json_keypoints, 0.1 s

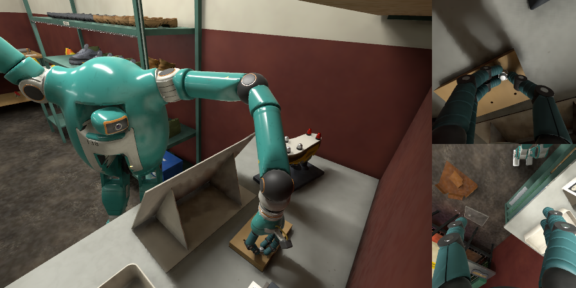R 365 -306 468, 0 0 -100, 0 100 0, 126, tips 0 -75 146, 12 74 147, -12 74 147. L 485 509 40, 0 0 -100, 27 -96 0, 9, tips 0 14 145, 12 -10 146, -12 -12 147. Base. Camera 850 334 600, -86 8 -51, 7 100 4
{"right": {"points": [364.6, -305.9, 587.6, 364.7, -379.0, 467.6, 364.7, -232.9, 467.5], "thumb": [0.0, -74.9, 145.6], "index": [11.5, 73.6, 146.7], "middle": [-11.5, 73.6, 146.7]}, "left": {"points": [485.7, 509.5, 159.7, 489.3, 495.4, 39.8, 481.5, 522.9, 39.7], "thumb": [0.0, 14.2, 145.4], "index": [11.5, -10.5, 146.5], "middle": [-11.5, -12.4, 146.6]}, "base": [0.0, 0.0, 0.000]}

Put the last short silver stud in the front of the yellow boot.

{"left": {"points": [485.7, 509.5, 159.7, 488.1, 499.6, 39.7, 482.7, 518.8, 39.7], "thumb": [0.0, 8.4, 143.4], "index": [11.5, -6.5, 144.5], "middle": [-11.5, -7.4, 144.6]}}
